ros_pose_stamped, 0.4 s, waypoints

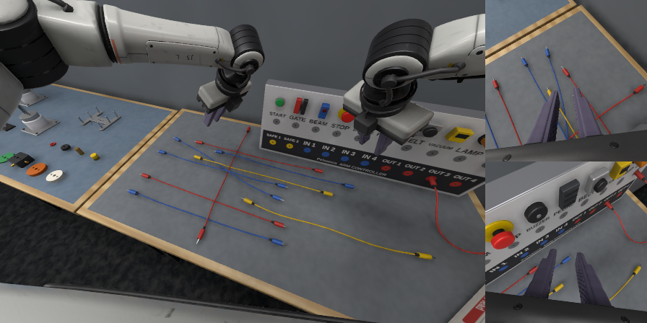R 490 -282 208, 29 -46 -84, -84 -55 1, 33. L 587 150 182, 33 43 -84, 78 -63 -1, 24. Base. Head 6 49. Camera 147 8 507, 65 7 -76, 10 -99 0
right_pose: {position: {x: 0.4899, y: -0.2821, z: 0.2081}, orientation: {x: 0.844, y: -0.456, z: 0.248, w: 0.137}}
right_gripper: {position: 0.0326}
left_pose: {position: {x: 0.5872, y: 0.1497, z: 0.1819}, orientation: {x: -0.866, y: -0.413, z: -0.253, w: 0.126}}
left_gripper: {position: 0.0236}
base: {forward: 0.0000, left: 0.0000, turn_left: 0.000}
head: {pan: 0.101, tilt: 0.864}

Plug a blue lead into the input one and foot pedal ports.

right_pose: {position: {x: 0.5014, y: -0.3129, z: 0.0864}, orientation: {x: 0.755, y: -0.592, z: 0.224, w: 0.174}}
left_pose: {position: {x: 0.6112, y: 0.1407, z: 0.0787}, orientation: {x: -0.800, y: -0.530, z: -0.235, w: 0.158}}
